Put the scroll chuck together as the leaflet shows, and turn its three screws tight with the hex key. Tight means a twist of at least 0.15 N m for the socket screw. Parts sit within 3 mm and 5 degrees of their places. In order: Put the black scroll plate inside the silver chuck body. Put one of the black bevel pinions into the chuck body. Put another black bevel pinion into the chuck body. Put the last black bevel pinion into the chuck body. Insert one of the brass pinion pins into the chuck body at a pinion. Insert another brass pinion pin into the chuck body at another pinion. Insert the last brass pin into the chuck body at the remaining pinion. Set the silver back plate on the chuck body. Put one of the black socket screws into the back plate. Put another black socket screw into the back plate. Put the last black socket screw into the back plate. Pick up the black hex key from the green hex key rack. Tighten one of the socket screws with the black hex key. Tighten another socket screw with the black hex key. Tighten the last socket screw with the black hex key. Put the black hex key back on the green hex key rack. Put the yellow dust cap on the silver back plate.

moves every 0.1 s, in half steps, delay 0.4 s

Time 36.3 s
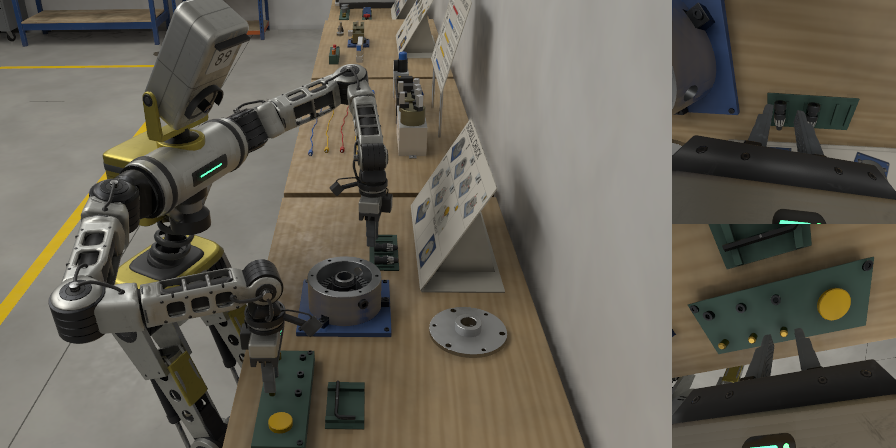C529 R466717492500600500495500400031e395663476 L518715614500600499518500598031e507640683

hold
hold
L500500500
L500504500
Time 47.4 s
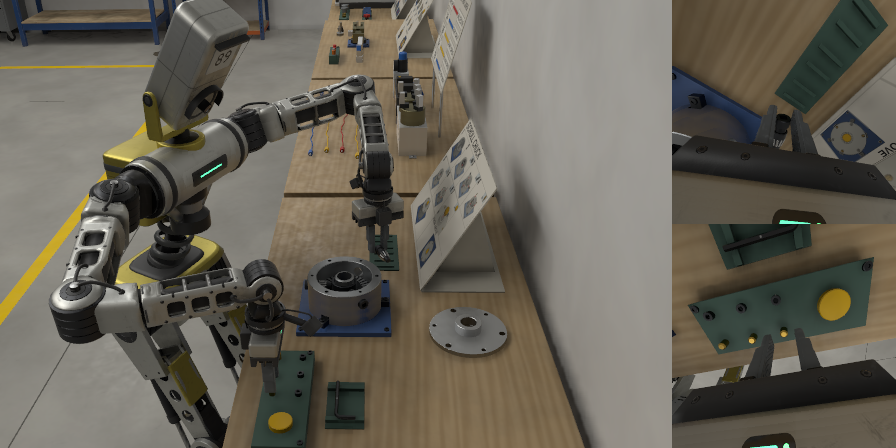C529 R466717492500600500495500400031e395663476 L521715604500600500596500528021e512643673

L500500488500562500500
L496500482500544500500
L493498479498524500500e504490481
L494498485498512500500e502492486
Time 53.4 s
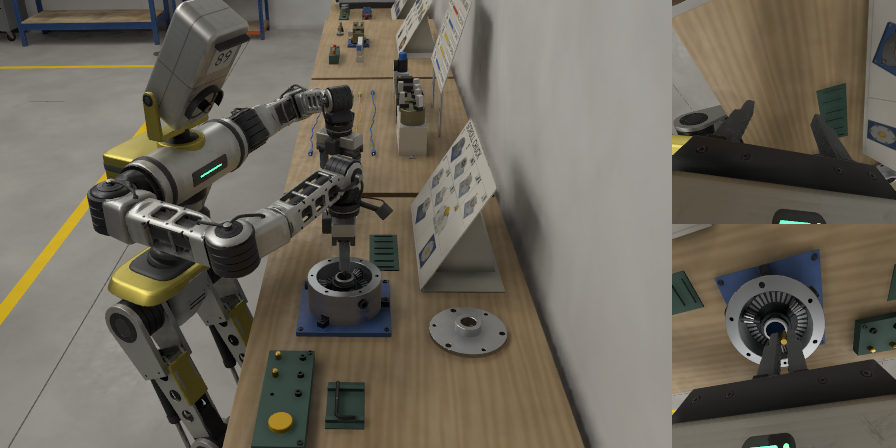C529 R502700564499600500495500400010e453656512 L499694656500600500584500446080e470664717

R503500506
hold
hold
R500512498
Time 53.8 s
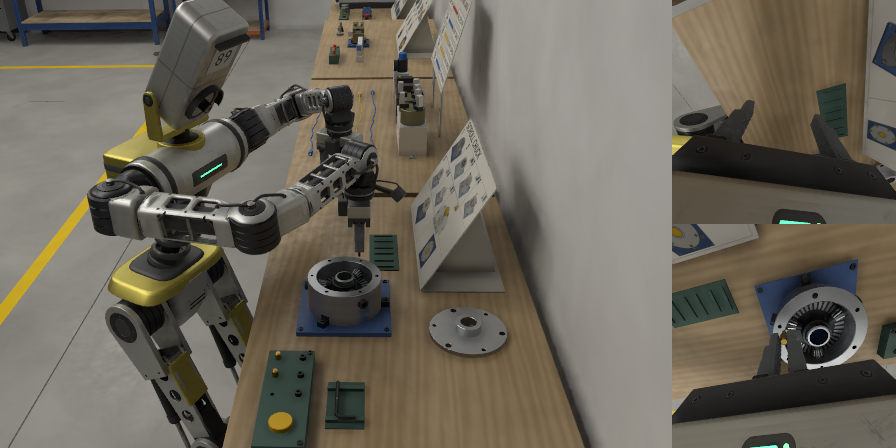C529 R509699579500600500495500400010e460655528 L499694656500600500584500446080e470664717

R500524498
R500526498
R500520500e500504498
R500520502e500504500
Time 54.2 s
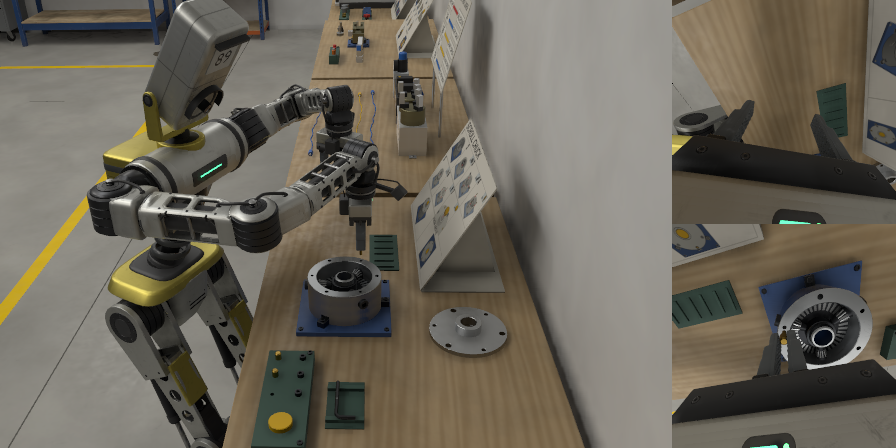C529 R510699580500600500495500400010e461655528 L499694656500600500584500446080e470664717

R500520500e500510500
R500514500e500508500
hold
hold
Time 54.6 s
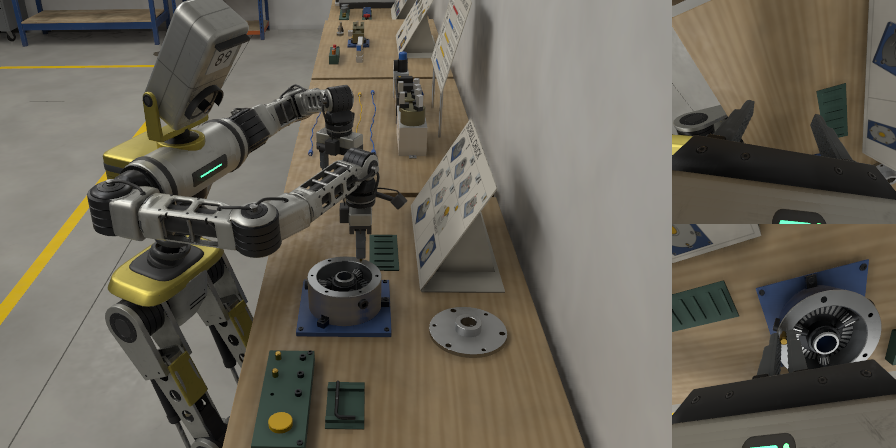C529 R510705580500600500495500400010e460657528 L499694656500600500584500446080e470664717

hold
R500502500500500500515
hold
hold
hold
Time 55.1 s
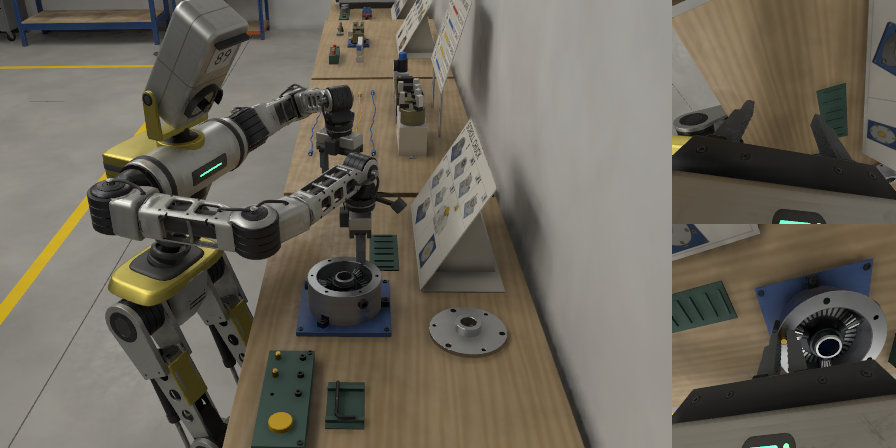C529 R510707580500600500495500400010e460658528 L499694656500600500584500446080e470663717

R500490500
R500474500
R495466491500500500505
R487472476
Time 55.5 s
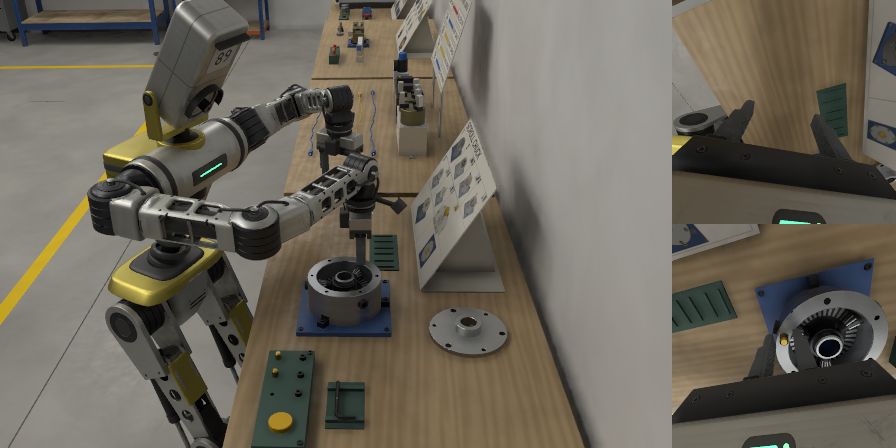C529 R510707580500600500495500400025e460658528 L499694656500600500584500446080e470663717

R473486453
R460502431
R452512416e454506413
R448514412
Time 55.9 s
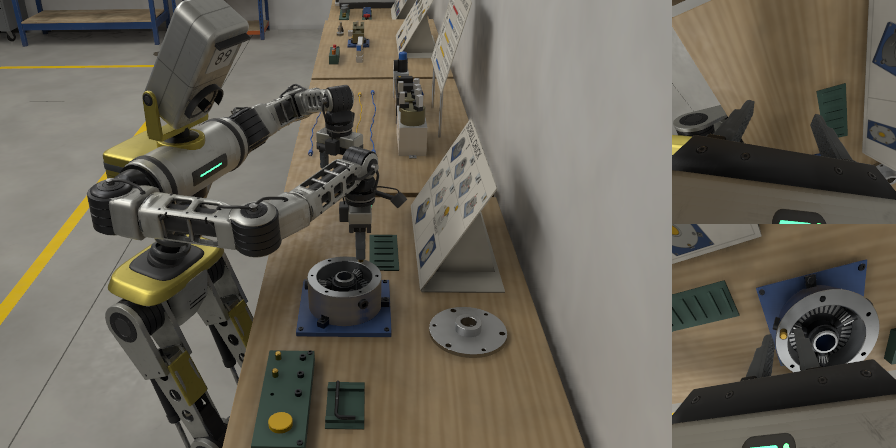C529 R509702579500600500495500400030e460656527 L499694656500600500584500446080e470663717

R448514414
R448514414
R450516412
R450518412
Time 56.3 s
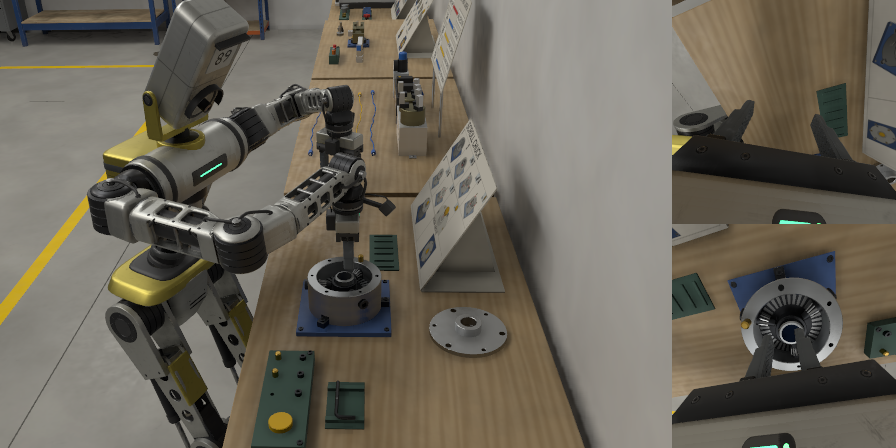C529 R501702565501600500495500400030e453657512 L499694656500600500584500446080e470664717

R448520414
R450522414
R450524414e422504458
R450526414e414500461
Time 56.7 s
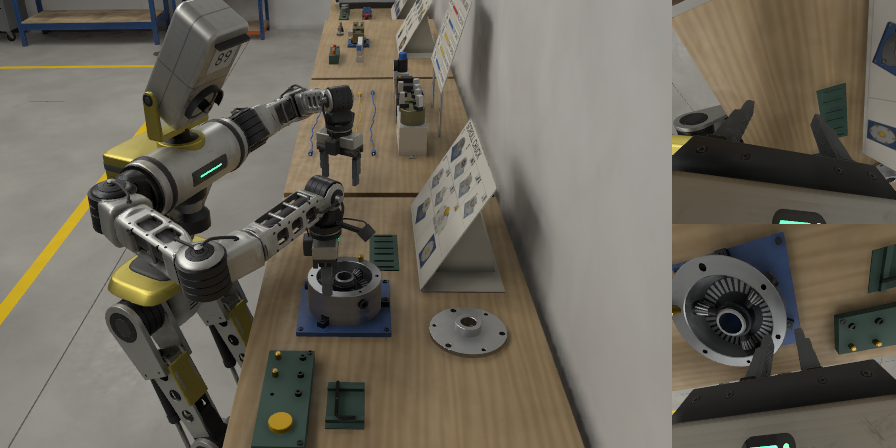C529 R490705546501600500495500400030e439660495 L499694656500600500584500446080e470664717

R450526416
R450524418
R458522429
R471516447
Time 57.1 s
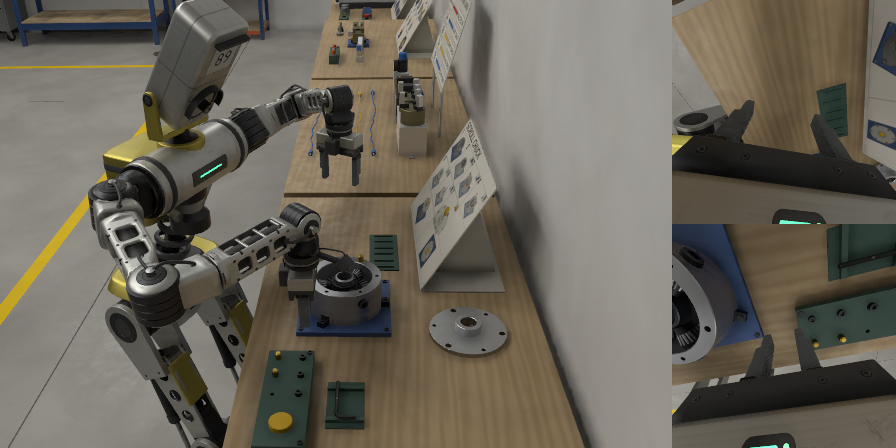C529 R479710526500600500495500400030e421662483 L499694656500600500584500446080e470664717

R482508468
R492504487
hold
R500500500
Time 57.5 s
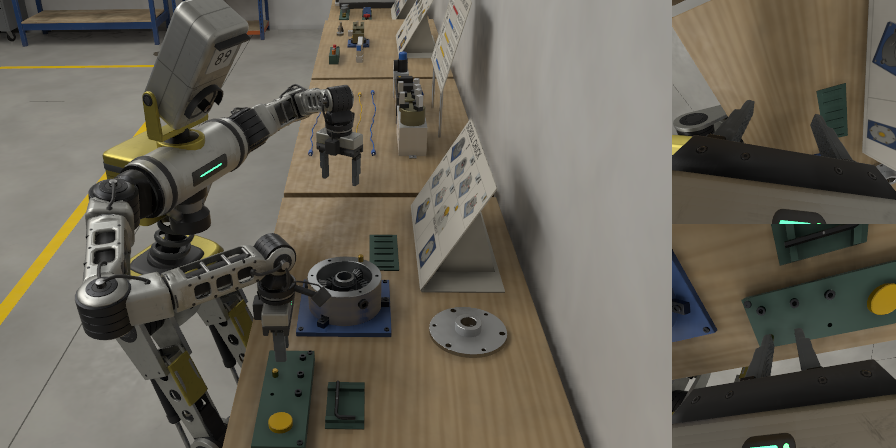C529 R469715508500600500495500400030e403663478 L499694656500600500584500446080e470663717

hold
R500508500
R500522500
R500528500
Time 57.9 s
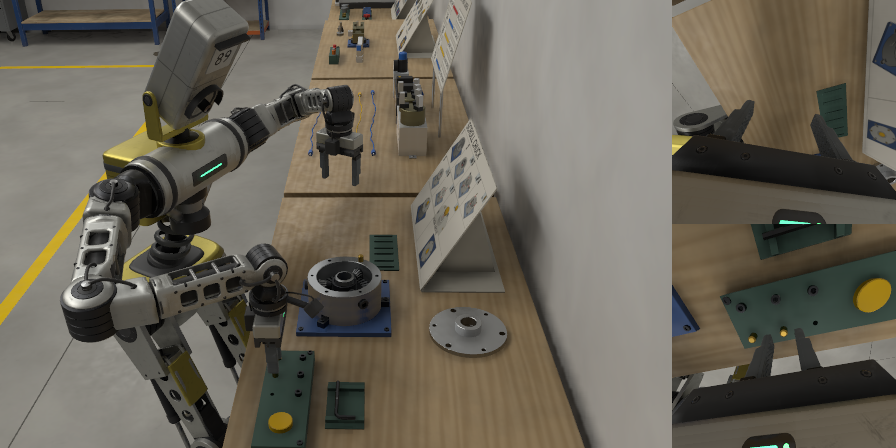C529 R466717504500600500495500400030e399663477 L499694656500600500584500446080e470663717

R500522500
R498514502
hold
R500502500
